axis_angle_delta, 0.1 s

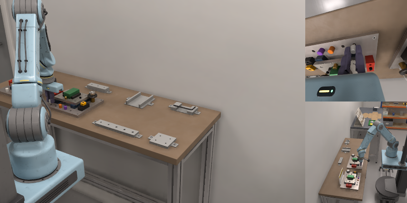R 437 303 40, 0 0 -100, 0 100 0, 12. Base. Camera -611 -850 743, 78 45 -43, 50 -87 0

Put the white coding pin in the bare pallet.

position: 0.0 0.1 -0.3; rotation: -0.76 -0.60 0.26 0.1; gripper: 0.0
